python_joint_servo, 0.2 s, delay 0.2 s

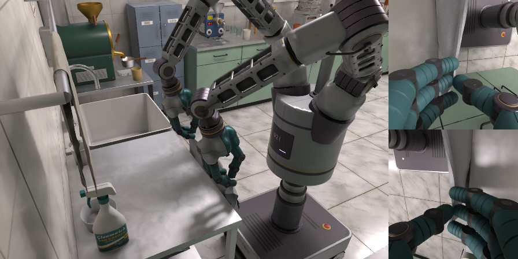R joints -16 43 -23 103 -6 55 4, 564 -206 986, -33 0 -95, 95 1 -33, 0, tips 0 -13 231, 37 5 233, 0 11 236, -37 0 233. L joints 18 46 29 103 -41 66 38, 566 160 987, -32 0 -95, -95 0 32, 0, tips 0 13 231, 37 -2 233, 0 -12 236, -37 -2 233. Torso joints 176. Camera 1034 856 1695, -36 -78 -52, -91 42 0
right.servo_j([-0.285, 0.755, -0.398, 1.795, -0.103, 0.959, 0.069])
right.gripper.move(0.000)
right.move_thumb(0.000, -0.013, 0.231)
right.move_index(0.037, 0.005, 0.233)
right.move_middle(0.000, 0.011, 0.236)
right.move_ring(-0.037, 0.000, 0.233)
left.servo_j([0.318, 0.806, 0.507, 1.791, -0.720, 1.155, 0.657])
left.gripper.move(0.000)
left.move_thumb(0.000, 0.013, 0.231)
left.move_index(0.037, -0.002, 0.233)
left.move_middle(0.000, -0.012, 0.236)
left.move_ring(-0.037, -0.002, 0.233)
torso.move(0.176)

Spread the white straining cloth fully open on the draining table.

right.servo_j([-0.223, 0.903, -0.367, 1.509, -0.080, 1.074, 0.042])
right.move_thumb(0.000, -0.007, 0.228)
right.move_index(0.037, 0.006, 0.233)
right.move_middle(0.000, 0.003, 0.233)
right.move_ring(-0.037, 0.001, 0.233)
left.servo_j([0.262, 0.949, 0.472, 1.504, -0.725, 1.254, 0.566])
left.move_thumb(0.000, 0.007, 0.228)
left.move_middle(0.000, -0.002, 0.232)
